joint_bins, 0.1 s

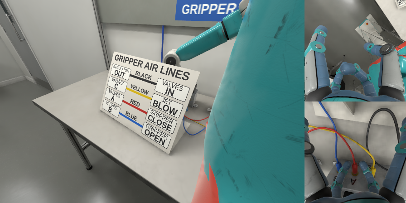R joints 16 74 -49 82 75 -68 54, 292 -576 50, -19 -7 -98, 72 -69 -9, 103, tips 0 -95 109, 95 0 109, 0 22 124, -22 0 123. L joints 112 32 -58 74 -69 114 -16, 416 46 599, 0 0 -100, 0 -100 0, 50, tips 0 32 123, 73 0 123, 0 -32 123, 17 0 79. Torso joints 663. Base. Head -57 35. Camera 123 -74 414, 44 -69 -58, -84 -54 0

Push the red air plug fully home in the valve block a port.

128 128 128 128 128 128 128 197 128 128 128 128 128 128 128 128 128 128 128 128 128 128 128 128 128 128 128 100 128 128 128 128 128 128 128 128 128 128 128 128 128 128 128 128 128 128
